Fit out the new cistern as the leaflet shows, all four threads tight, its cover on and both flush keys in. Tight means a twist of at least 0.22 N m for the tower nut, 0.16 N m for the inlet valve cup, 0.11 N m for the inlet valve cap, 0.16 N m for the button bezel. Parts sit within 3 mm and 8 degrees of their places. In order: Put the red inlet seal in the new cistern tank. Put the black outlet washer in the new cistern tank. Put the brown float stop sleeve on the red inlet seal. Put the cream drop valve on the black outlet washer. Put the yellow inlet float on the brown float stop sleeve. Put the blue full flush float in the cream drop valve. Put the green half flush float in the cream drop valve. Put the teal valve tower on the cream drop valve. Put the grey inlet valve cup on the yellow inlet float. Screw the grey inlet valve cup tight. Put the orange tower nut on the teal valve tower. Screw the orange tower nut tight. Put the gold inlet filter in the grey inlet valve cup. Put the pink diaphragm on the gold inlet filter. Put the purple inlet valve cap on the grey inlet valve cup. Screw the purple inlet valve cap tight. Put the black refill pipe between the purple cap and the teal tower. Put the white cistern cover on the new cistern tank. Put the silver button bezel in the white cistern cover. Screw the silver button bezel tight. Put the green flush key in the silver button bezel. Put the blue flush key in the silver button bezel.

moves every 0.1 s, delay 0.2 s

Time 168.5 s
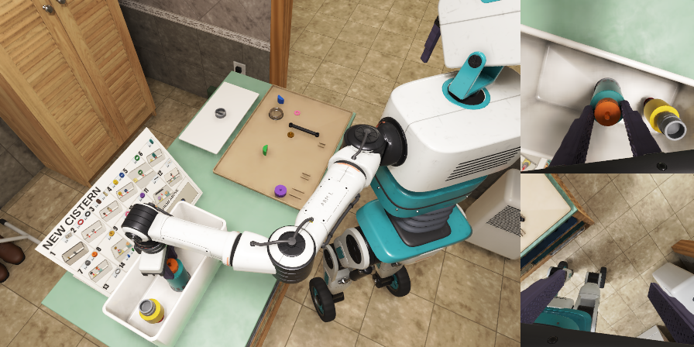C557 R640671471500600500595500530128e711628468 L442724324500600500499500400050e515653307

L500500499500466500500e500500500
L500500499500452500500
L500500500500448500500
L500500500500447500500e500500500
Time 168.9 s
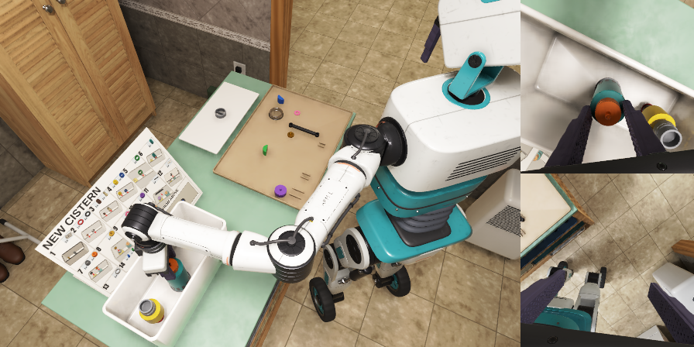C557 R640671471500600500595500530128e711628468 L442724324500600500533500406048e515653307

L500500500500447500500
L500500500500447500500
L500500500500447500500e501497500
L500500500501447500500
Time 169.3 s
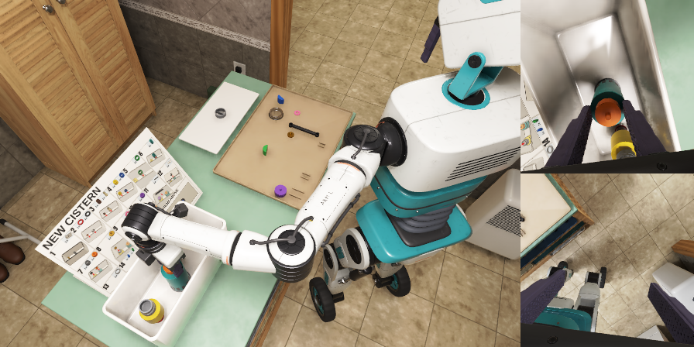C557 R640671471500600500595500530128e711628468 L442724324500600500591500459048e515651307

L500500500501447500500e500498500
L500500500500447500500
L500500500500447500500e500499500
L500500500500447500500
